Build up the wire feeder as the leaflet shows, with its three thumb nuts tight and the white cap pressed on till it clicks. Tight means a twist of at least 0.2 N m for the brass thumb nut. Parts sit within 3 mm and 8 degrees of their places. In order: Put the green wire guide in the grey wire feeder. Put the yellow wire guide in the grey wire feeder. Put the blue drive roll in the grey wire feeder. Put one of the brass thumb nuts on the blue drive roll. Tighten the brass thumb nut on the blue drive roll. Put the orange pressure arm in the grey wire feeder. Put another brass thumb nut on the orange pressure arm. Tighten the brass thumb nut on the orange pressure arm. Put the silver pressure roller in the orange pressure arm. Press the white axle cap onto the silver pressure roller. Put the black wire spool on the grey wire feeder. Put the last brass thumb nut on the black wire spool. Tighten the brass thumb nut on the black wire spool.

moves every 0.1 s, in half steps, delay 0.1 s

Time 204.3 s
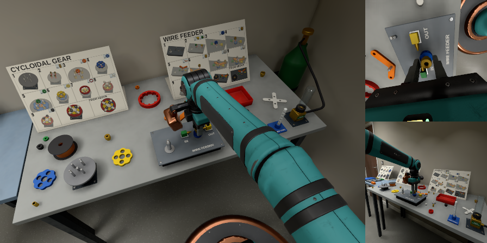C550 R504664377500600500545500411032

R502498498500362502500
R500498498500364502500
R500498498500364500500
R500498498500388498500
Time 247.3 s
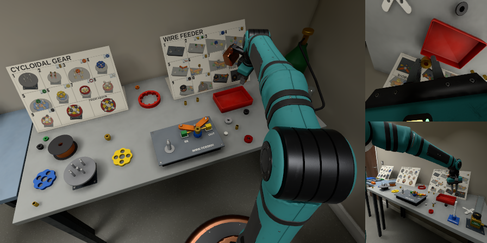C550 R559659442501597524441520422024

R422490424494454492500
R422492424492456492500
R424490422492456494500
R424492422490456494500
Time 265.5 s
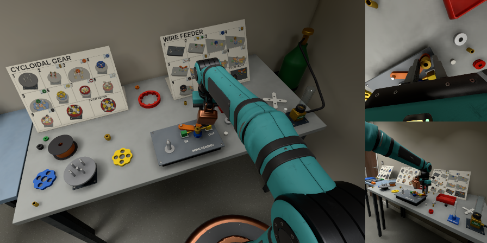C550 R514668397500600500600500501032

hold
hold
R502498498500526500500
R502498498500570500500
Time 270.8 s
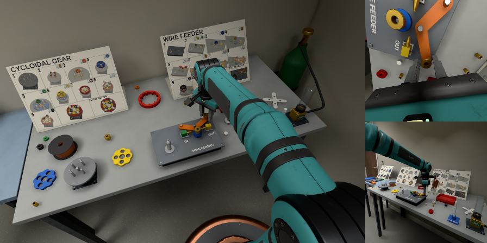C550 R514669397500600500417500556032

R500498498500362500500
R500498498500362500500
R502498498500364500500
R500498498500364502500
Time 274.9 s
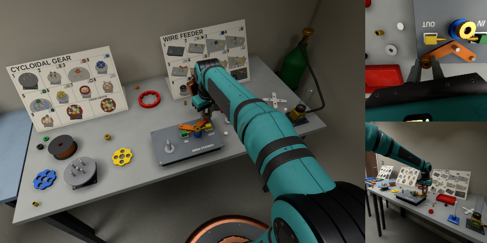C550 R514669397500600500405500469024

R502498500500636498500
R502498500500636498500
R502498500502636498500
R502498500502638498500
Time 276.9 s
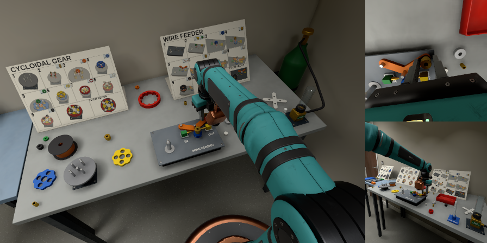C550 R514669397500600500591500542033

hold
R500496498500492500500
R500498498500454500500
R500498498500410500500
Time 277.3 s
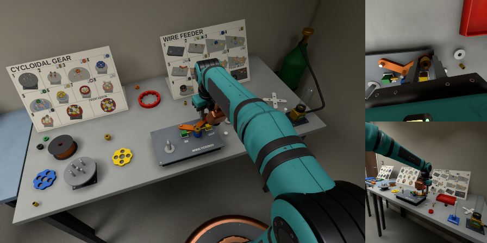C550 R514669397500600500589500545032

R500498498500376500500
R500498498500364500500
R500498498500362500500
R500498498502362500500
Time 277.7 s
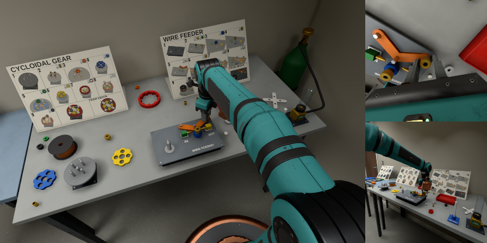C550 R514669397500600499538500593032

R500498498502364500500
R500498498500364500500
R500498498500362500500
R500498498500362500500
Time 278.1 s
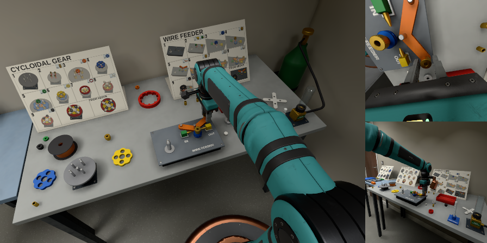C550 R514669397500600500456500590032

R500496498500362502500
R500496498500364500500
R500498498500364500500
R500498498502364500500
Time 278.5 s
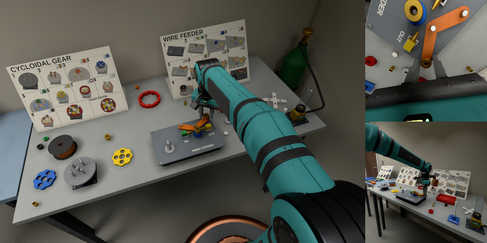C550 R514669397500600500404501528032

R502498498500362502500
R502498498500362502500
R502498498500362500500
R500498498500364500500
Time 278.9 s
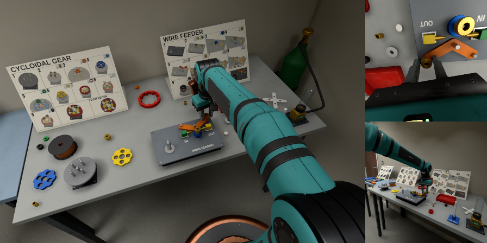C550 R514669397500600500415500447032

R500498498500364500500
R500498498500364500500
R500498498500362500500
R500496498500362500500
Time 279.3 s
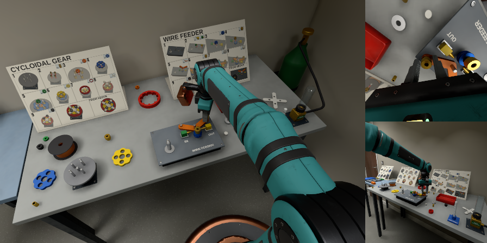C550 R514669397500600500482500402032

R500498500498362500500
R500498500498364500500
R500498498498364500500
R500498498500364500500
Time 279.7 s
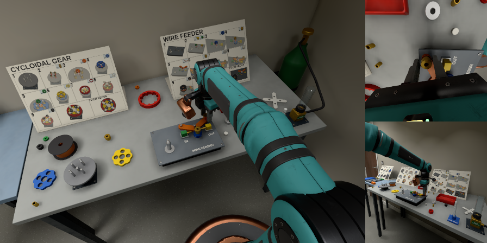C550 R514669397500600500561500421032

R502498498500364500500
R502498498500370500500
R500498498500410500500
R500498498500454500500
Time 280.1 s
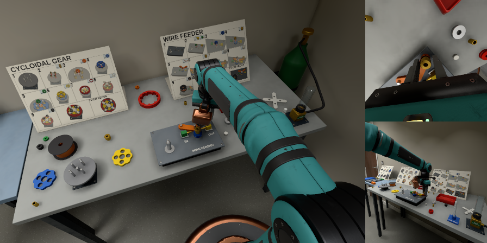C550 R514669397500600500600500496032

hold
hold
hold
R500498498500500500468
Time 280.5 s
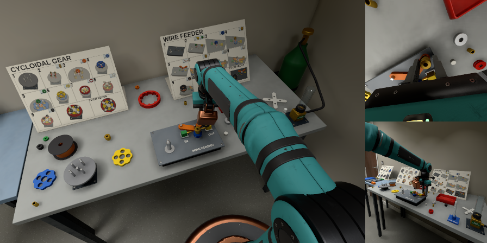C550 R514669397500600500600500502032

hold
hold
hold
R502498498500508500500
R502498498500544500500
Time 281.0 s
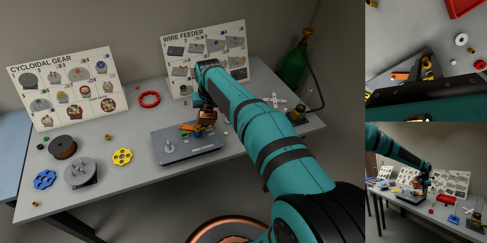C550 R514669397500600500600500502024

R502498498500586500500
R502498498500616500500
R502498498500626500500
R502498498500628500500
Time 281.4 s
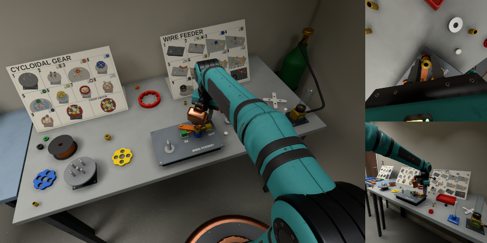C550 R514669397500600500589500454024

R502498498500630500500
R502498498500630500500
R502498498500630500500
R502498498500628500500
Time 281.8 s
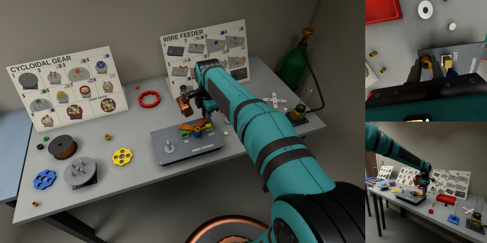C550 R514669397500600500530500405024

R502498500500628500500
R502498500500630500500
R502498500500630500500
R502498500500630500500
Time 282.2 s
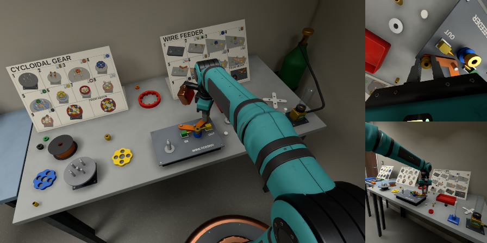C550 R514669397500600500446500416024

R502498500500628500500
R502498500500628500500
R502498500500628498500
R502498500500630498500
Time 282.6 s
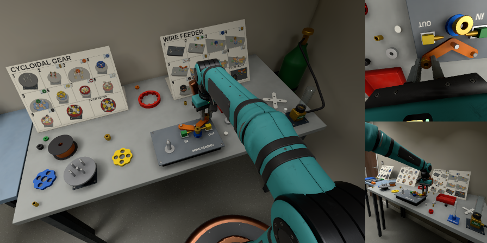C550 R514669397500600500405499468024

R502498500500626498500
R502498500502610498500
R502498498502590500500
R502498498500578500500
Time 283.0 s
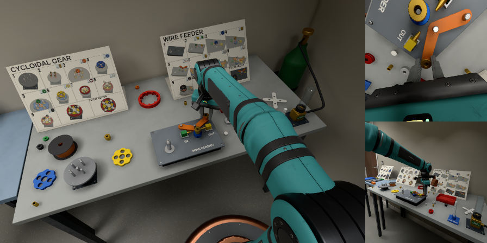C550 R514669397500600500407500538024

R502498498500572500500
R502498498500570500500
R500498498500566500500
R500498498500546500500
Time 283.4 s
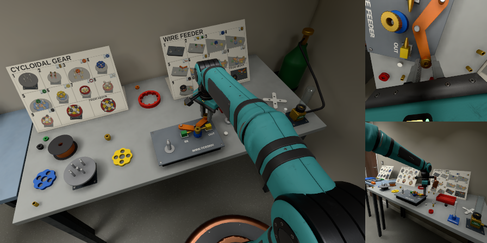C550 R514669397500600500436500577024

hold
hold
hold
R500498498500518500500
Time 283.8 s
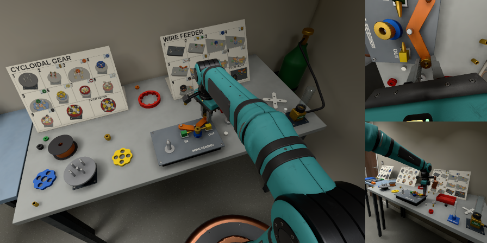C550 R514669397500600500444500583024

R500498498500530500500
R500496498500530500500
hold
hold
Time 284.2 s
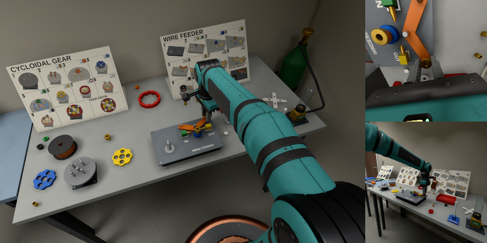C550 R514669397500600500455500590025

hold
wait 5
R500496498500502500510
R500496498500502500508
hold
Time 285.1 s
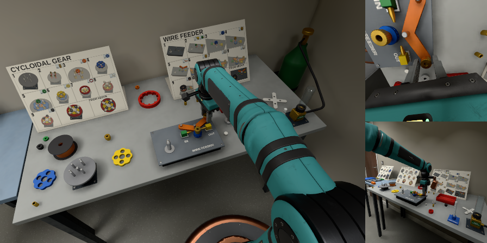C550 R514669397500600500456500590034

hold
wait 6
R502472500502498500500
R506448500502494500500
R518440503508482498500
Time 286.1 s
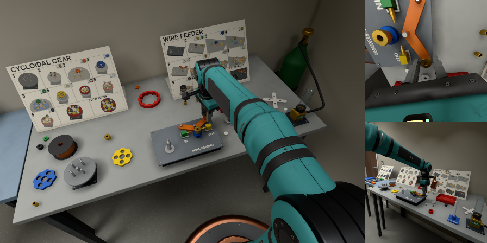C550 R514665398500600501456499590032

R530456503512468499500
R540478506514458497500
R542490506514456497500
R542498508516456495500
